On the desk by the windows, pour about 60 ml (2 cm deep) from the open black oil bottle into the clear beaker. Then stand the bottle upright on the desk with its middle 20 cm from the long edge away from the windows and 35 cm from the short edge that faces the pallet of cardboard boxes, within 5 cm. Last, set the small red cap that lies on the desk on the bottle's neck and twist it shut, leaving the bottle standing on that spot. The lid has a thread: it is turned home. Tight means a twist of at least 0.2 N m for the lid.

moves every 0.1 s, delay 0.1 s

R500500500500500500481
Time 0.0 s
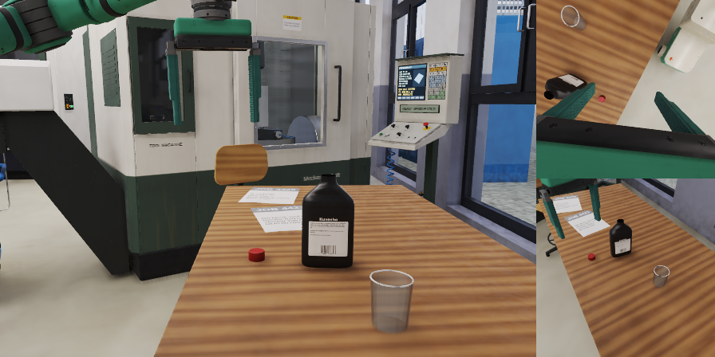C510 R477509445503600499404502471128e385460475

R503504505499498498500
R508511513497495496500
R511517519494491494500
R513519521493488492500
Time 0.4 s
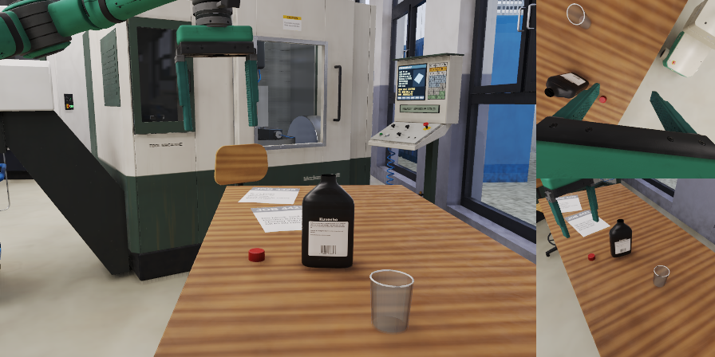C510 R480513449508599494407506464109e383465478

R513518521492487490500
R513517520492487489500
R513516519492487489500
R513514518491487490500
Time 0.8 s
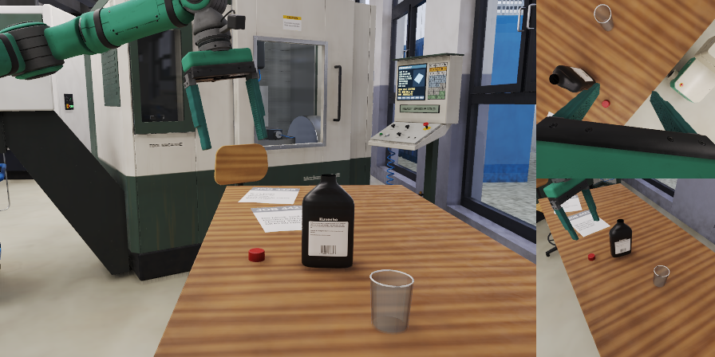C510 R485520457523596486416512448109e377473482

R512513518491486490500
R512514517492486489500
R512513516492486489500
R512513516492487490500
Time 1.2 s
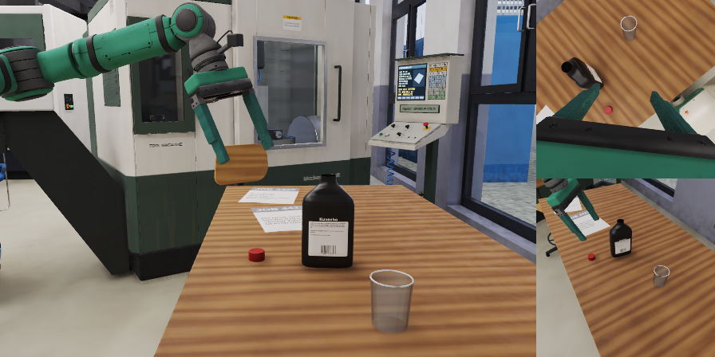C510 R491527466543588480433516427109e367487487

R512513517492487490500
R512513517492486489500
R512512517492486489500
R513513517492487489500
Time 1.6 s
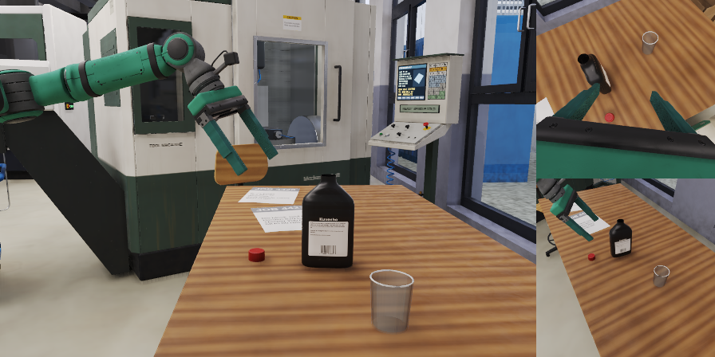C510 R496532472558579481450516415109e361496488

R514514518491487490500
R515514518491486490500
R516515518492486489500
R517517519492486489500
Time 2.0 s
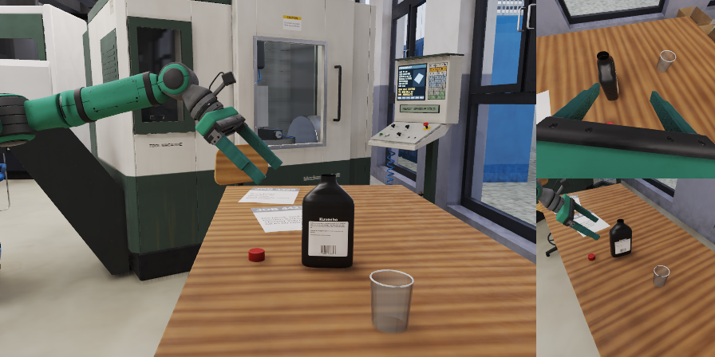C510 R503539481574565485473509404109e355512488

R520518518492487490500
R522519516493488491500
R521518512495491494500
R519515507498495497500
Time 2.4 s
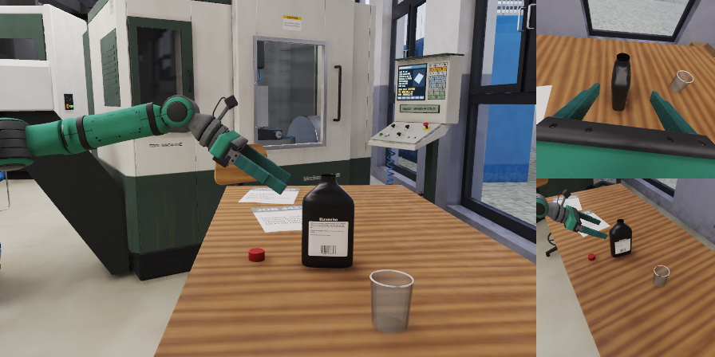C510 R512547488583554492490500400109e357523485

R514510503500498498500
hold
hold
hold
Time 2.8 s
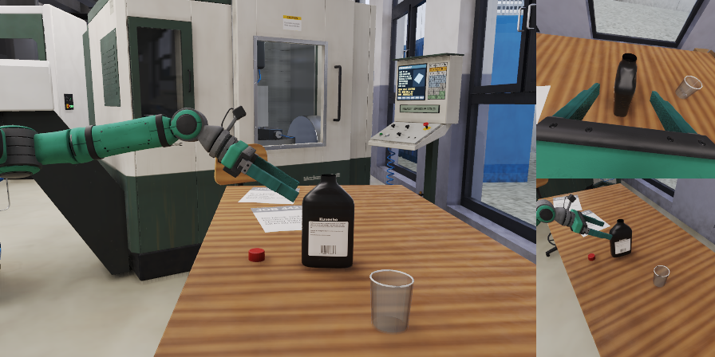C510 R515550489585553493492500400109e360525484

R500500500
R501500498
R504501498
R514506497
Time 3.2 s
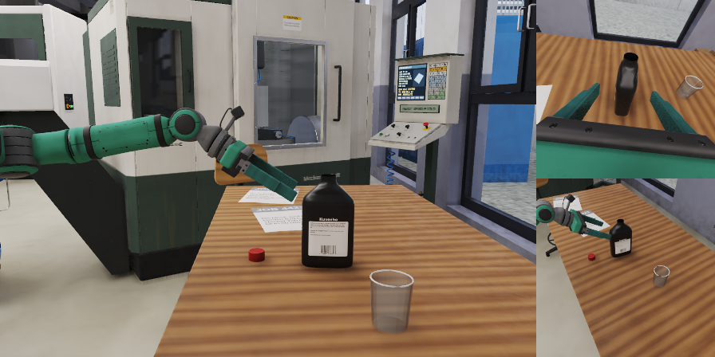C510 R516550489585553493492500400109e360525484

R524513497
R529519499
R531521500
R530519500
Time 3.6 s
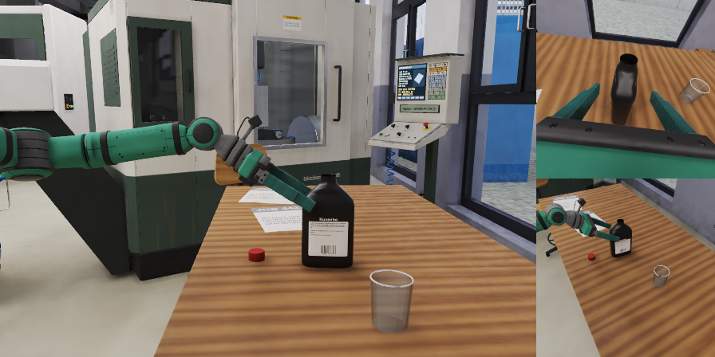C510 R528557487584553493491500400109e372527480

R526516500
R520513500
R514509499
R507504499
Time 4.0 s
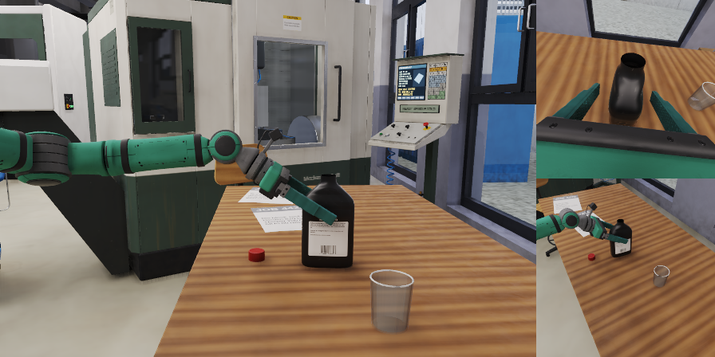C510 R537563487584553493492500400109e382529477

R502501499
hold
hold
R500500500500500500460
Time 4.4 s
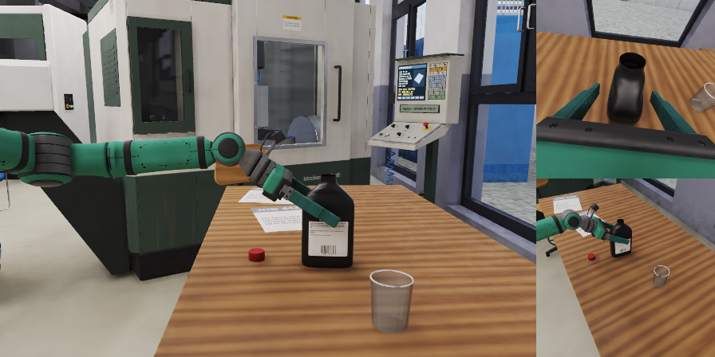C510 R538563487585553493492500400109e382529477

R500500500500500500460
R500500500500500500460
R500499500500500500460
R500499501500500500460
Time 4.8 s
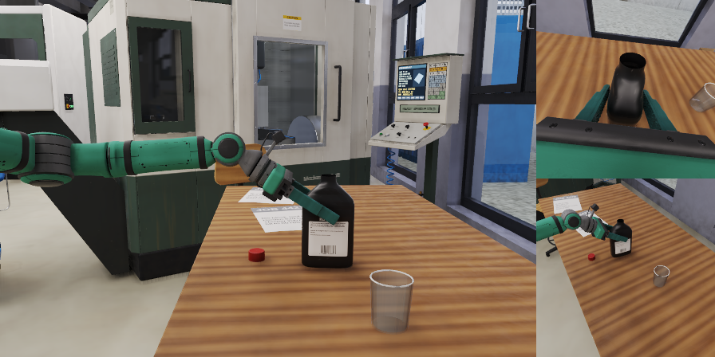C510 R538564487584553493492500400057e382529477

R500500500500500500490
R500497500500500500490
R500488500500500500490
R500475500
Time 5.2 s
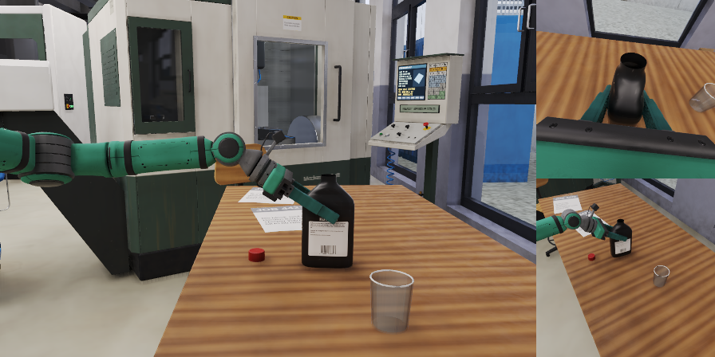C510 R538562487584553493492500400057e382528477

R500460498498500500500
R499452493495501501500
R500451481493501502500
R502458468491501503500
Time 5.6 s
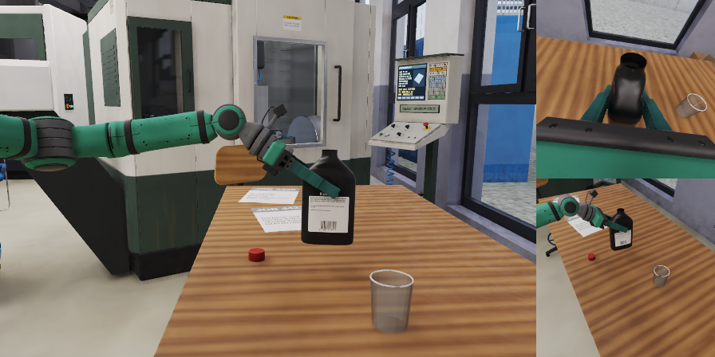C510 R538547485583555489491494401057e383521479

R503472455489502504500
R503484448487503504500
R504492444486503504500e512505493
R504496443485502504500e514509492
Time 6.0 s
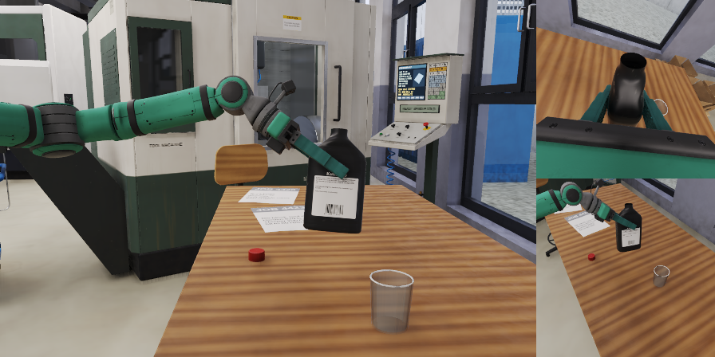C510 R539536461578557475489474404057e389514478

R503499442484502505500e514508492
R502499443484503505500e515507491
R503501443484503505500
R503504444483503505500
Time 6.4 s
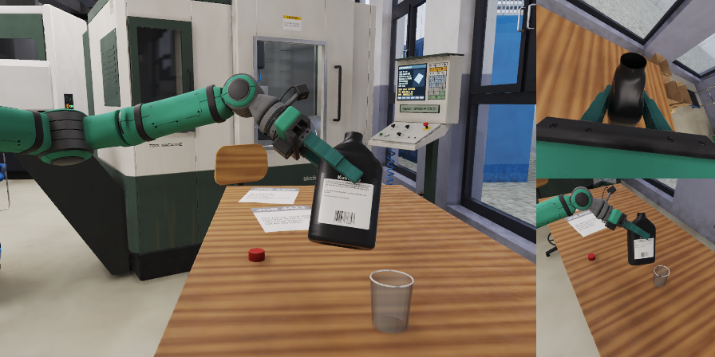C510 R540537439573556461488454412057e393517475

R502512446484503506500
R502521450484503506500
R502528454485503505500
R501533459486502505500
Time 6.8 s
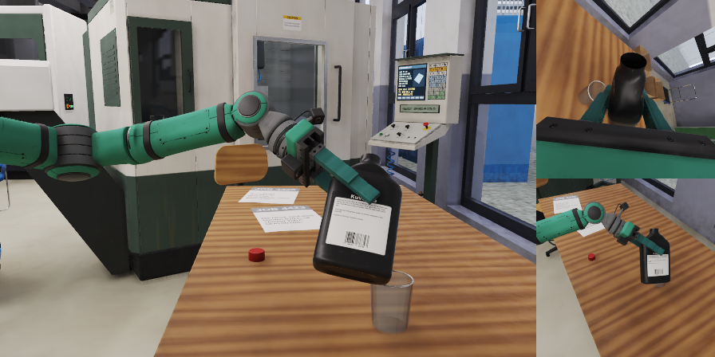C510 R542546414566550443490431428057e401528467

R501534461487502505500
R501533464488502504500
R501529468490502503500
R501523474493501503500
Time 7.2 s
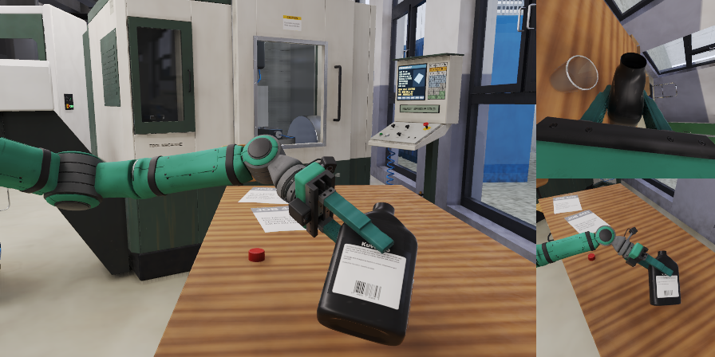C510 R543561398561543434492420441057e404540459

R501517480495501502500
R500512485496500501500
R499506492497500501500
hold
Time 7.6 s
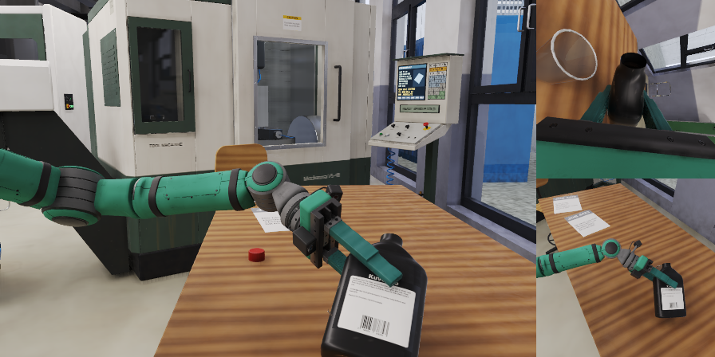C510 R543567391560541432494417444057e405544456

hold
hold
R499501499494500502500
R498505498489500504500
